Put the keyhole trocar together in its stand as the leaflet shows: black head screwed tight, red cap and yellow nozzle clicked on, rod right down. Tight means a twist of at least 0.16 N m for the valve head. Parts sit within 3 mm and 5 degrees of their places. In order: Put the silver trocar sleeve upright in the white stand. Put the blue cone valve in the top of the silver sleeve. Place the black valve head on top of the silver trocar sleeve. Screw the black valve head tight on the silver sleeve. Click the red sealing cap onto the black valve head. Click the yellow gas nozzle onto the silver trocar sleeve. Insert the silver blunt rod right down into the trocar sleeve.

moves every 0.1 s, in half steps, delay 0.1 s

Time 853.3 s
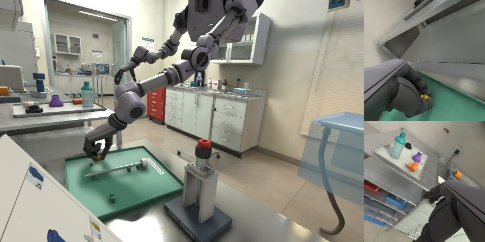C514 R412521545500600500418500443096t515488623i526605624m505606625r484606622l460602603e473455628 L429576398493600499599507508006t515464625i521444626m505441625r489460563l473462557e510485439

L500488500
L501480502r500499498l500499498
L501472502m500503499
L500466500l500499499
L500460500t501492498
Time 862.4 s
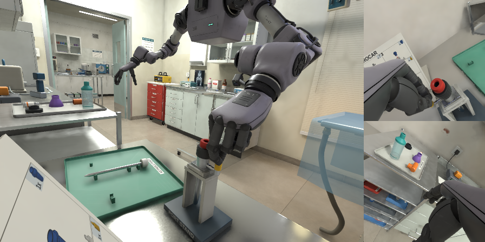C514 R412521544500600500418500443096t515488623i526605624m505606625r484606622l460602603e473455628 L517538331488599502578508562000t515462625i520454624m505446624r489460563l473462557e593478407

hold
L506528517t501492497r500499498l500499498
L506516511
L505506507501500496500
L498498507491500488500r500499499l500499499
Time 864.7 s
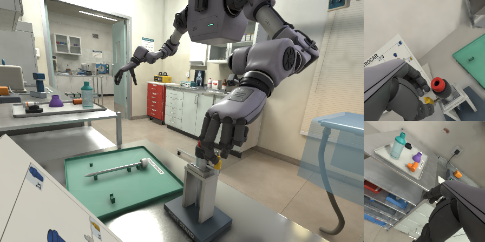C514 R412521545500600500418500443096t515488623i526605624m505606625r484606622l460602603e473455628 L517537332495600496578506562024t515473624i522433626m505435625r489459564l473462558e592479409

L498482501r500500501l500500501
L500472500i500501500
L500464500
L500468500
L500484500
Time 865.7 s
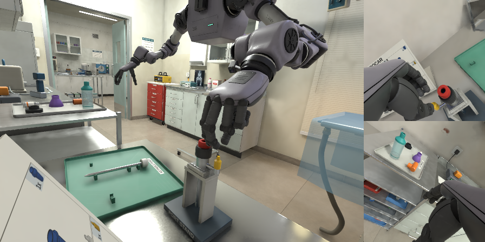C514 R412521545500600500418500443096t515488623i526605624m505606625r484606622l460602603e473455628 L517529332495600496578506562021t515472624i522435625m505435625r489460566l473462559e596475406

L480464527492520495500t500508500i501491500m500492500
L459474551486536490500t500509500i501491500m500491500
L442494574481548488500
L437522585476554487500
L442542581475558490500
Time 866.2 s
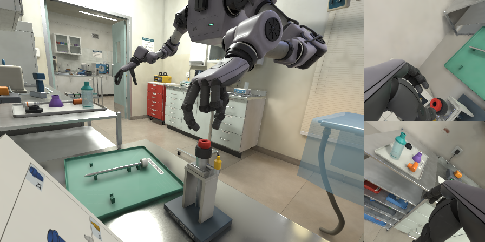C514 R412521545500600500418500443096t515488623i526605624m505606625r484606622l460602603e473456628 L509524343499599486592506540042t515481624i523424625m505424625r489460566l473462559e595477408

L446552575474560493500
L450556567473560495500
L452560567470562500500
L454560566472562504500
L456560567472560506500
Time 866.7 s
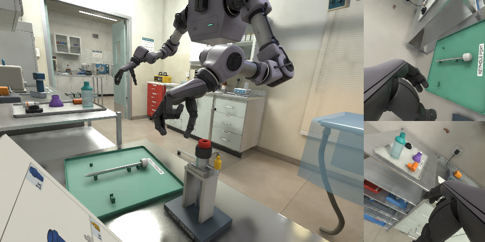C514 R412521545500600500418500443096t515488623i526605624m505606625r484606622l460602603e473456628 L494538362491592463599503484044t515482624i523424625m505424625r489460566l473462559e584494425

L456560565474560510500
L455564568475560513500
L453564568476558515500
L454560566480550516500
L457554563486544514500
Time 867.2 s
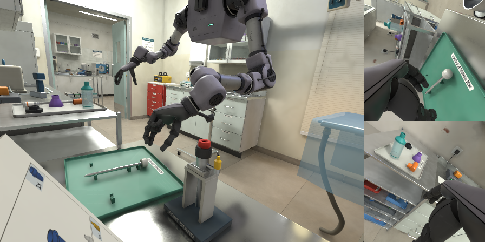C514 R412521545500600500418500443096t515488623i526605624m505606625r484606622l460602603e473456628 L480554380458579455574501433044t515482624i523424625m505424625r489460566l473462559e575500437

L467542548491532510500
L478528532494520507500
L489514517497510503500
hold
hold
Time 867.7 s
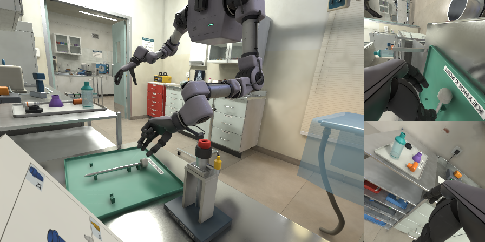C514 R412521545500600500418500443096t515488623i526605624m505606625r484606622l460602603e473455628 L471564392441571461554500416044t515482624i523424625m505424625r489460566l473462559e567503441

hold
L505520496
L508538493
L504542494
L501538497
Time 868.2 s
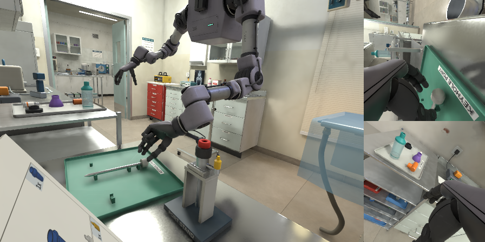C514 R412521545500600500418500443096t515488623i526605624m505606625r484606622l460602603e473455628 L472569391441571461555500416044t515482624i523424625m505424625r489460566l473462559e566502440

L501528502
L503518501
L502510499
hold
L500500500500502500500
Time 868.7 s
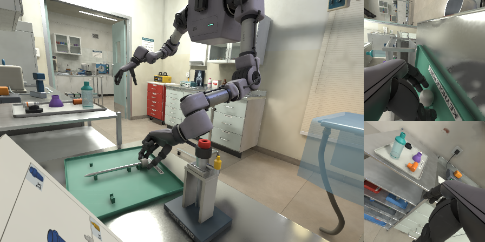C514 R412521545500600500418500443096t515488623i526605624m505606625r484606622l460602603e473455628 L472575391441571461555500416044t515482624i523424625m505424625r489460566l473462559e563502439

L500500500
hold
Lt500497500i500501500m500502500
L500502500t500494500i500504500m500505500
Li500504500m500505500
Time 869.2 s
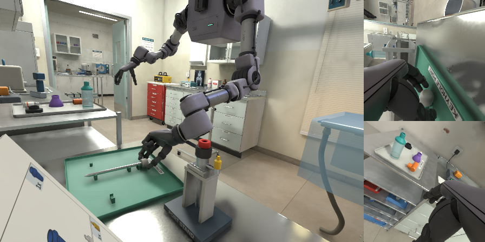C514 R412521545500600500418500443096t515488623i526605624m505606625r484606622l460602603e473455628 L472575391440571462554500416039t515480624i523425625m505426625r489460566l473462559e563502438

Lt500495500i500504500m500505500
Lt500496500i500504500m500505500
Lt500496500i500504500m500505500
Lt500496500i500504500m500500499
Lt500496500i500504500m500499500
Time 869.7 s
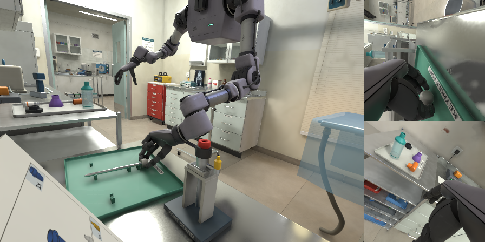C514 R412521545500600500418500443096t515488623i526605624m505606625r484606622l460602603e473455628 L472575391440571462554500416027t515473624i522431625m505431626r489460566l473462559e563502438

Lt500496500i500499500m500499500
Lt501495498i500503499m500503499
Lt502480493i499512497m500511496r500500498l500500498
Lt504468486i498519494m500517493r500500497
Lt503475490i499516495m500514495r500500497l500500497
Li499515496r500500497
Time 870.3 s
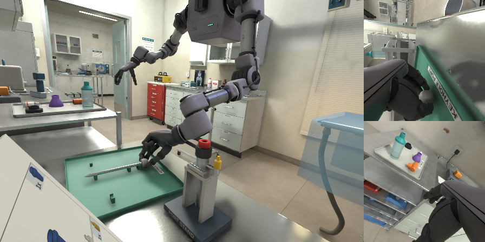C514 R412521545500600500418500443096t515488623i526605624m505606625r484606622l460602603e473455628 L472575391440571462554500416022t515469624i522432625m505432625r489460564l473462558e563502438

Lt504470487i499518494m500516494r500500497l500500498
L499494498t503475491i499515496m500513496r500500497l500500498
L499484498t504472489i499517495m500515495r500499497l500500498
L498472501t504475490i499515495m500513495r500499497l500499498
L498460501t505471488i499516495m500515494l500499498
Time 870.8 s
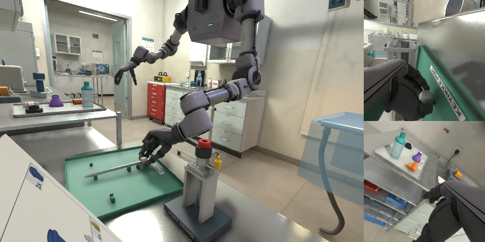C514 R412521545500600500418500443096t515488623i526605624m505606625r484606622l460602603e473455628 L472573390440571462554500416022t514469624i522433625m505432625r488459559l473462554e563502438

L500452500t505468486i499518494m500516493r500499498l500499498
L499452498t506464483i498520493m500518492l500499498
L499470498r500499499
Lt505465483l500499499
L500498500
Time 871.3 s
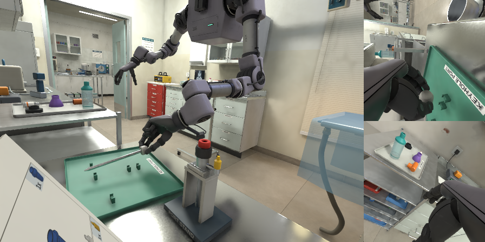C514 R412521545500600500418500443096t515488623i526605624m505606625r484606622l460602603e473455628 L472563390441571462554500416021t515468623i522433625m505433625r488457556l472460551e568502439

hold
L499496498500498500500
L506478487506494498500
L516454475513490495500
L527426458524482491500
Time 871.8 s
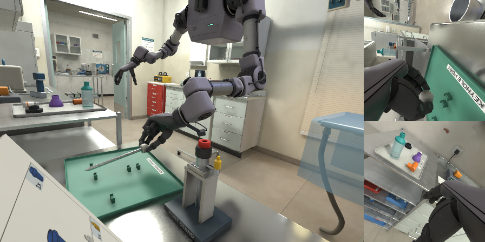C514 R412521545500600500418500443096t515488623i526605624m505606625r484606622l460602603e473455628 L473559389443573463556502417020t515468623i522433625m505433625r488457556l472460551e569502439

L535404449533474486500
L536394446539468484500
L533396450543466484500
L530400453548464485500
L525406452548464485500
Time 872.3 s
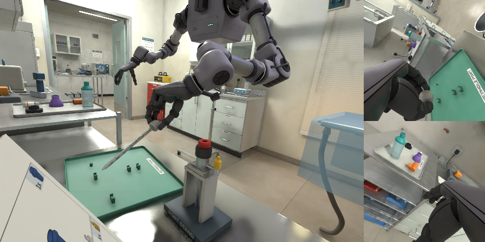C514 R412521545500600500418500443096t515488623i526605624m505606625r484606622l460602603e473455628 L484532375464591481580519443020t515468623i522433625m505433625r488457556l472460551e582490418

L526406454548464485500
L528408456548462485500
L530410453548462485500
L531412450548462487500
L534412447548462487500
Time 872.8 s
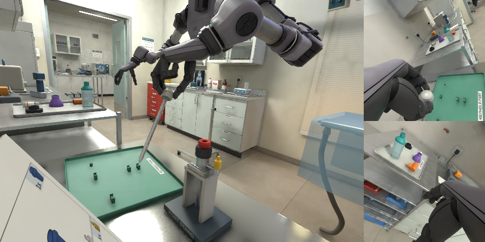C514 R412521545500600500418500443096t515488623i526605624m505606625r484606622l460602603e473455628 L491509365478597511595523480020t515468623i522433625m505433625r488457556l472460551e589474402

L537414444546464487500
L541414438545464490500
L545414432545464490500
L553430429539468490500
L553452429531474493500
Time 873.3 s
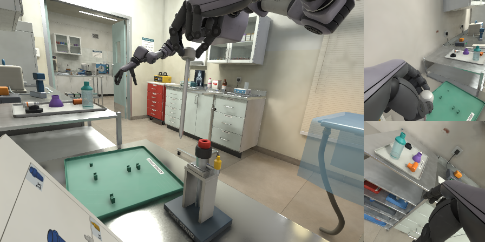C514 R412521545500600500418500443096t515488623i526605624m505606625r484606622l460602603e473455628 L502485350479587544597513522020t515468623i522433625m505433625r488457556l472460551e594453390

L546480440524482496500
L533502456516490496500
L517508477508494497500
hold
L502502499
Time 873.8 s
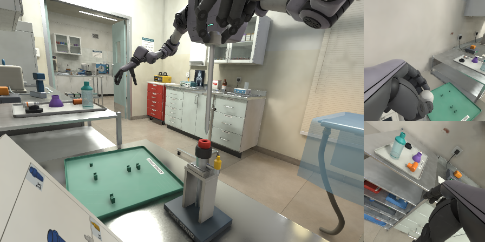C514 R412521545500600500418500443096t515488623i526605624m505606625r484606622l460602603e473455628 L511482339475580555593505535020t515468623i522433625m505433625r488457556l472460551e591450387

hold
hold
L500506500501500502500
L502512499504500505500
L502518499
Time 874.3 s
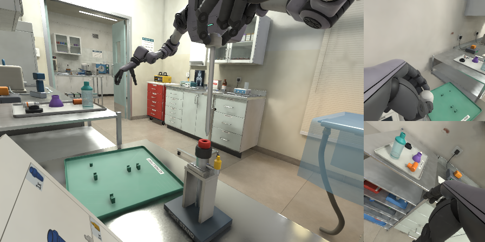C514 R412521545500600500418500443096t515488623i526605624m505606625r484606622l460602603e473455628 L512483339474579556593506535020t515468623i522433625m505432625r488457556l472460551e591450387

L499518498
L500520500
L500520500
L500522500
L498524501
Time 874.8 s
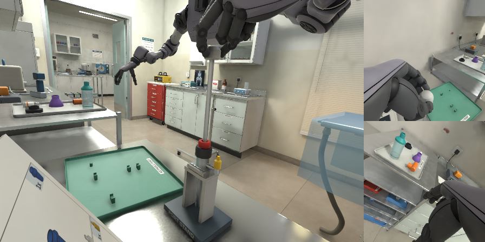C514 R412521545500600500418500443096t515488623i526605624m505606625r484606622l460602603e473455628 L512488339474579556593506535020t515468623i522433625m505432625r488457556l472460551e589452388

L500516500t505466484i498521493
hold
hold
hold
L500514500501500502500
L499534498503500501500
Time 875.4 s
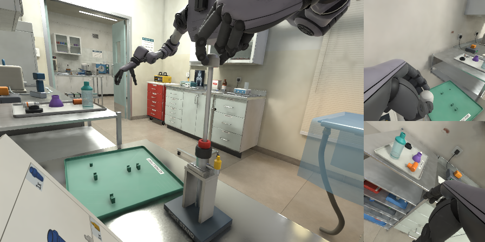C514 R412521545500600500418500443096t515488623i526605624m505606625r484606622l460602603e473455628 L512491339474579556593506535020t515468623i522433625m505433625r488457556l472460551e589454388

L498556501
L498570501
L500582500
L499584498
L499582498
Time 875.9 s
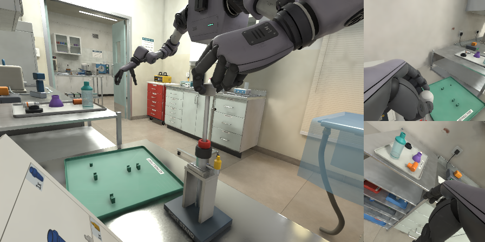C514 R412521545500600500418500443096t515488623i526605624m505606625r484606622l460602603e473455628 L512507339473578557593506535020t515468623i522433625m505433625r488457556l472460551e582462390

L500574500
L502560499
L501546497
L499532498
L500522500
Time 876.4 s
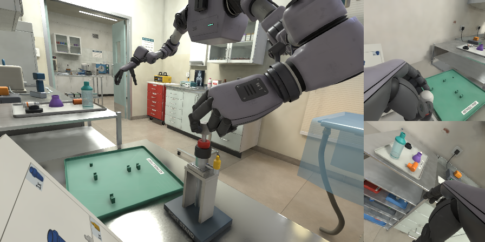C514 R412521545500600500418500443096t515488623i526605624m505606625r484606622l460602603e473456628 L512525338473578557593506535020t515468623i522433625m505433625r488457556l472460551e571468391

L500516500
L501514502
hold
hold
Lt503474490i499516495m500513495
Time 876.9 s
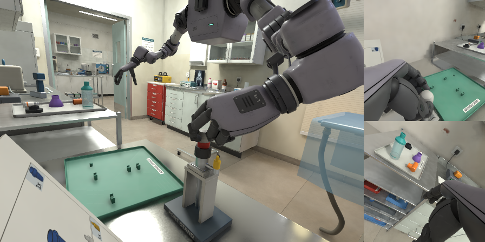C514 R412521545500600500418500443096t515488623i526605624m505606625r484606622l460602603e473455628 L512528338473578557593506535020t515468624i522433625m505433625r488457556l472460551e568468391

L501508502t501491498i500505499m500505499
Lt500501500i500499500m500499500
hold
L501506504i500499500m500499500
Lt500500499m500499500
Lt500502500i500498500m500497500
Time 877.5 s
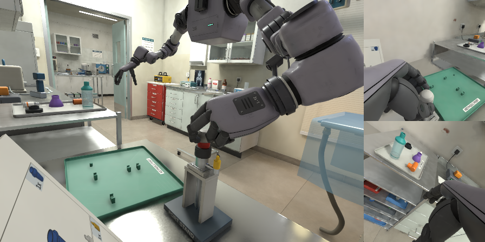C514 R412521545500600500418500443096t515488623i526605624m505606625r484606622l460602603e473456628 L512529339473578557593506535025t516471624i523430626m505431625r488457556l472460551e567468391

Lt500508500i501494500m500493500r500501503l500501502
Lt500512500i501490499m500489500r500502506l501502505
Lt500509500i501494499m500494500r500502506l501502506
Li500499500m500499500r500501505l500501505
Lm500502500r500500504l500500503
